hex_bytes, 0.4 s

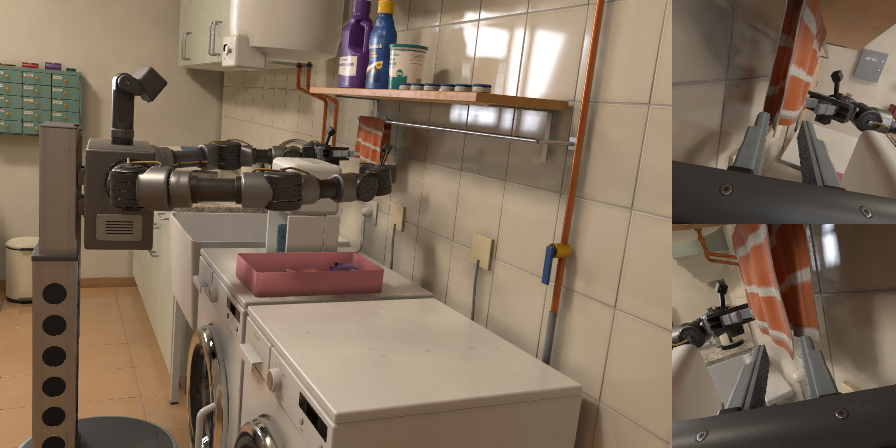R 142 185 2055, 1 -11 99, 100 0 -1, 30. L 66 167 2248, 64 -11 -76, -76 0 -64, 28. Base. Camera 1375, 2 18 98, 100 -8 0

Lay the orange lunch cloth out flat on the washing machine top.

7F67D68C9800800800C037F58208C2800800800BDB800800800
